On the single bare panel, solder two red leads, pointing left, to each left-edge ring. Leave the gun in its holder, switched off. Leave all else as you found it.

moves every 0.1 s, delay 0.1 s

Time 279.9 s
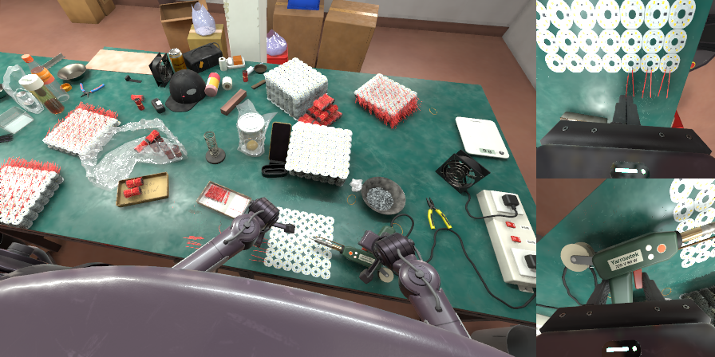C558 R582690306521591536417497556054e592612202 L490700316484599505472500404000e436624251 E512558

R486486510511491491500
R485485510512491491500
R484484510512491491500
R483484510512491490500
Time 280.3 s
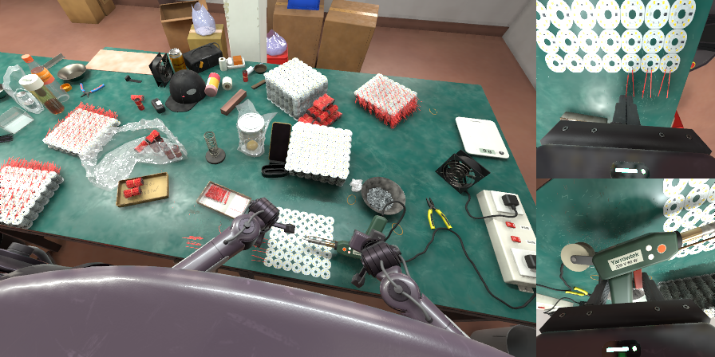C558 R577684310526581553410500544054e601607207 L490700316484599505472500404000e436624251 E512558

R481485508512491490500
R480485508512491491500
R480485508512491491500
R479486506512492491500
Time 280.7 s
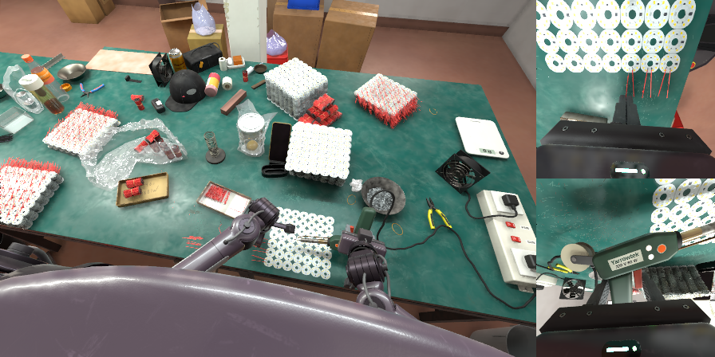C558 R569678315528566570405506531054e601609212 L490700316484599505472500404000e436624251 E512558

R479486505512491490500
R477487504512491490500
R477488502512491491500
R476488501512491491500e492506506
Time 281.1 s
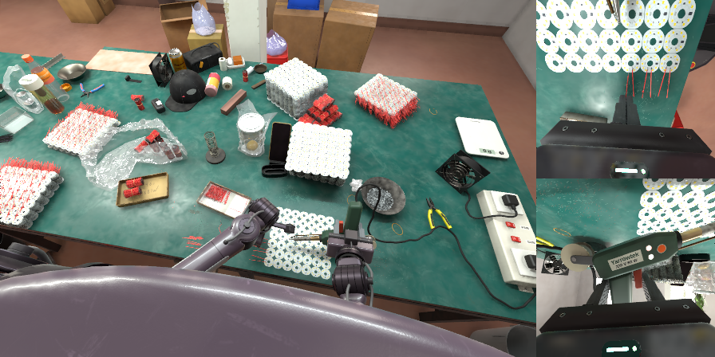C558 R560672318525548584403516520054e596613214 L490700316484599505472500404000e436624251 E512558

R476489500512491491500
R476490499512491491500
R476491498511491491500
R485494498506495494500
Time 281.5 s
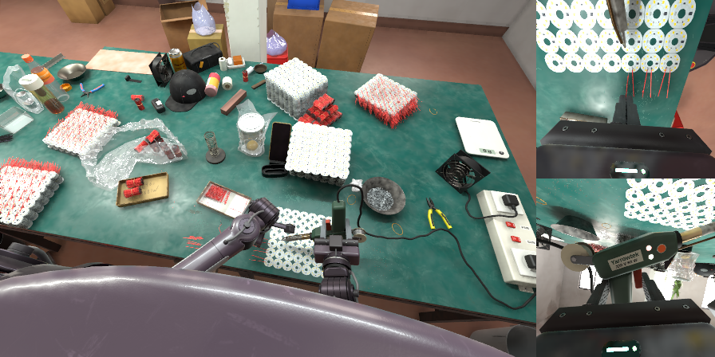C558 R549667318518528594404527510054e592615216 L490700316484599505472500404000e436624251 E512558

hold
hold
R500499499501500500500
hold
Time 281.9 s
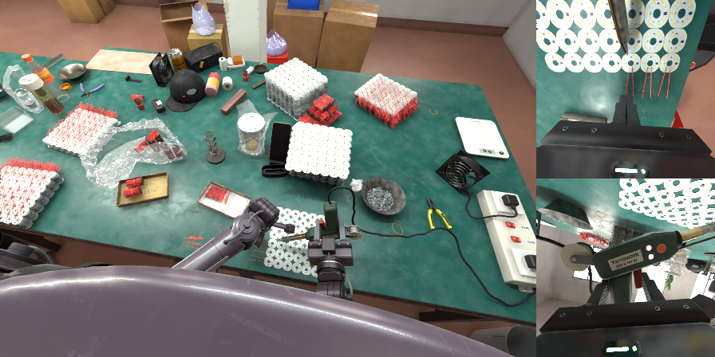C558 R545666318515522596405531507054e590616216 L490700316484599505472500404000e436624251 E512558

hold
hold
hold
hold
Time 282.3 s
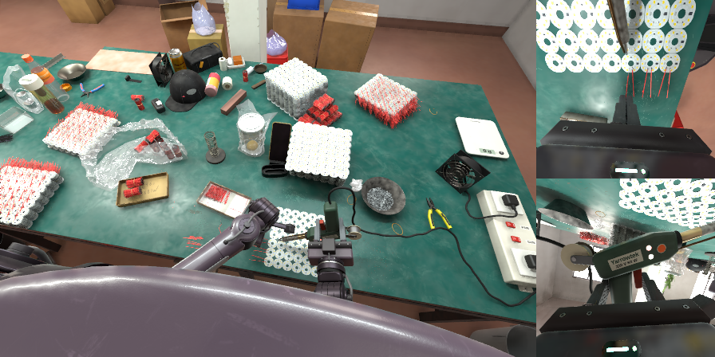C558 R545666318515521597405531508054e590616216 L490700316484599505472500404000e436624251 E512558

hold
hold
hold
hold
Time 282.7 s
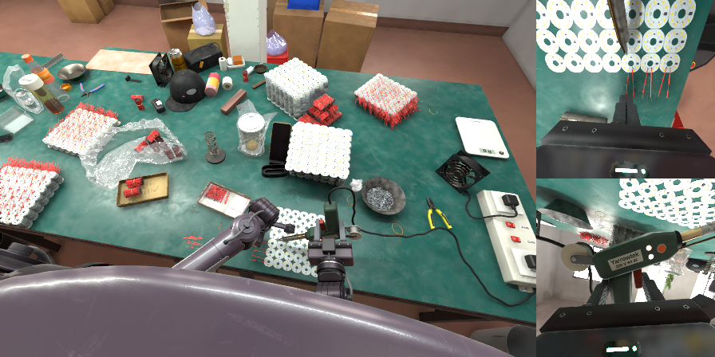C558 R545666318515522597405531508054e590616216 L490700316484599505472500404000e436624251 E512558

R495502500500500501500
R491506500
R490507500501501501500
R492507500501501501500
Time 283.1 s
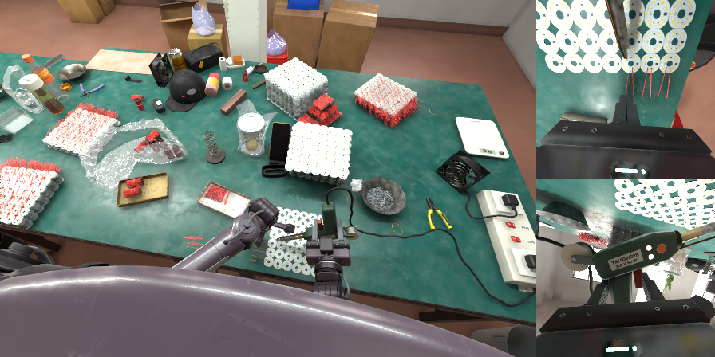C558 R543668318515522596405530508054e588617217 L490700316484599505472500404000e436624251 E512558

R495504499500501501500
hold
hold
hold
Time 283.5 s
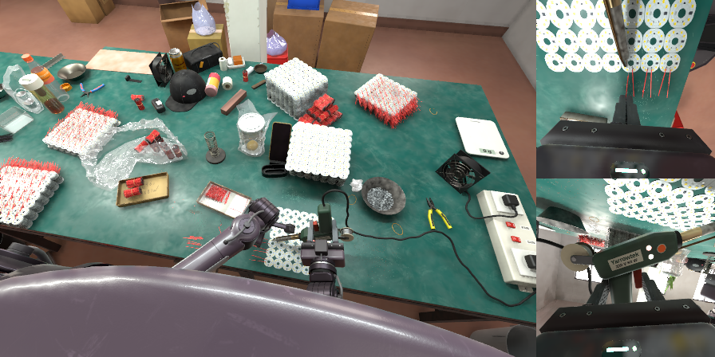C558 R541670318516522596404528509054e585619217 L490700316484599505472500404000e436624251 E512558

L501500503
L502501506
L502502503
L501503497
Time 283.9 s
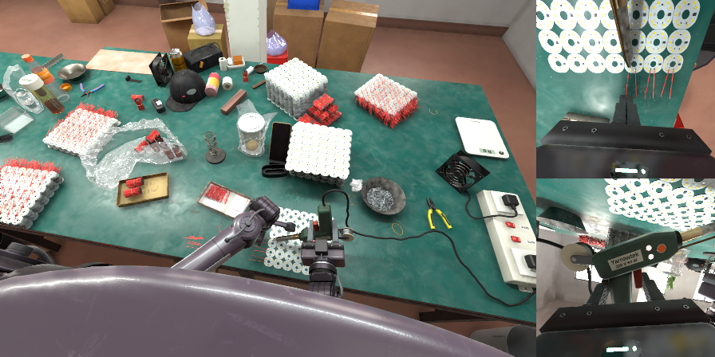C558 R542670318516522596404528509054e585619217 L491701317484599505472500404000e437624252 E512558

L500502496
hold
hold
hold
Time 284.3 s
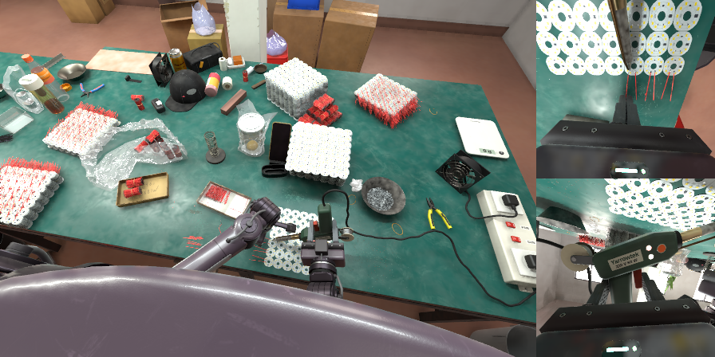C558 R542670318516522596404528509054e585619217 L491702317484599505472500404000e437624252 E512558

hold
R498499498 L500501497
R497500497 L501503495
R497501497 L500504496
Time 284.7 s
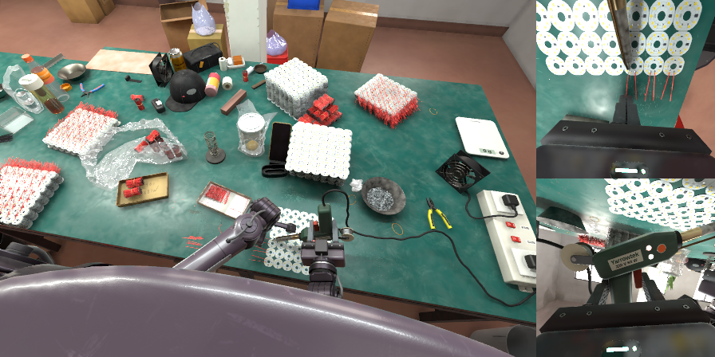C558 R541670318516522596404528509054e585619217 L491702316484599505472500404000e437624251 E512558

R498501499 L500504497
R499502500
R499502500
hold
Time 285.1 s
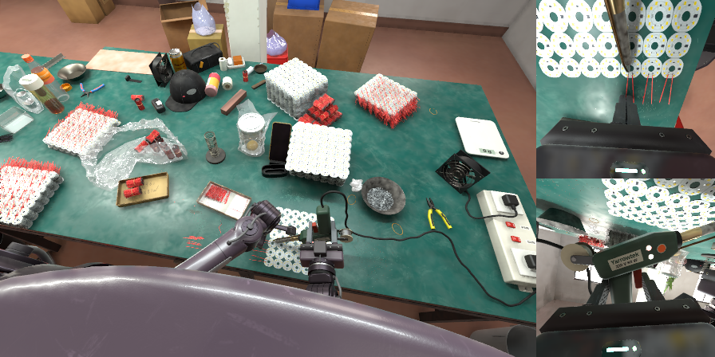C558 R541671317515522596405529509054e584619217 L491704315484599505473500404000e437624252 E512558

hold
hold
hold
hold
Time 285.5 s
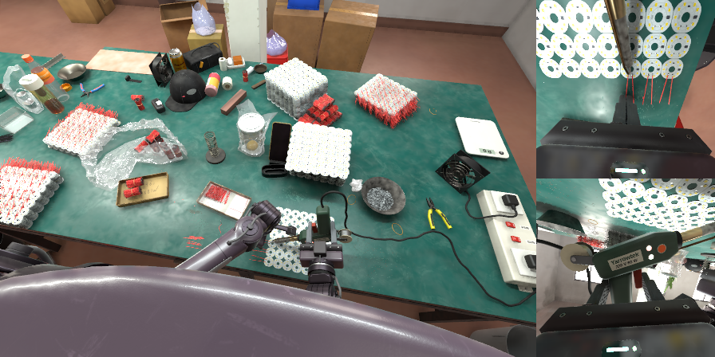C558 R541672317515522596404527509054e584619217 L492704315484599505473500404000e437624251 E512558

hold
hold
hold
hold
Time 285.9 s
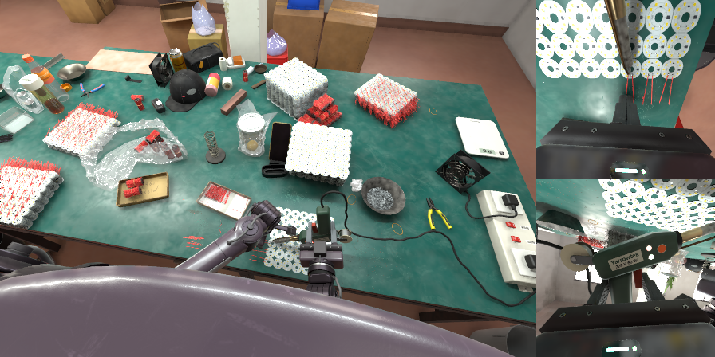C558 R541672317515522596404527509054e584619217 L492704315484599505473500404000e437624251 E512558

R501496499
R502494499
R502494500
R501496500
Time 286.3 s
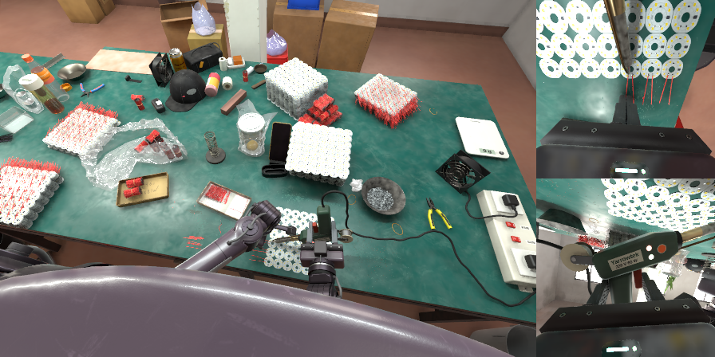C558 R541671317516522596404528509054e584619216 L492704315484599505472500404000e437624251 E512558

R499498500
R498499500
R498500500
R498501500
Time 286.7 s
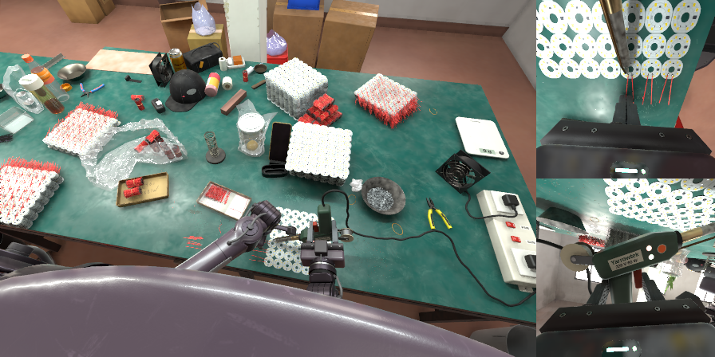C558 R541670318516522596404528509054e584619217 L492704315484599505472500404000e437624251 E512558

R499502499
R499503499
hold
hold
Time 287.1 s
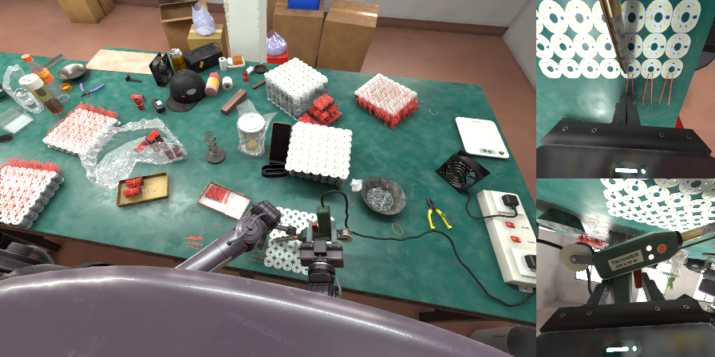C558 R541671318516522596404528509054e584619217 L492704315484599505472500404000e437624251 E512558

hold
hold
hold
hold
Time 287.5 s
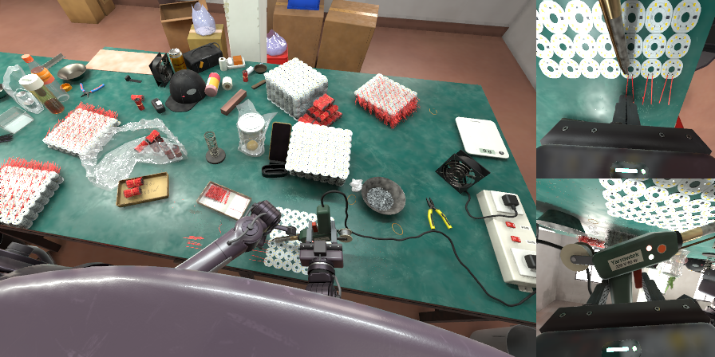C558 R541671318516522596404527509054e583619217 L492704315484599505472500404000e437624251 E512558

hold
hold
hold
R501496498
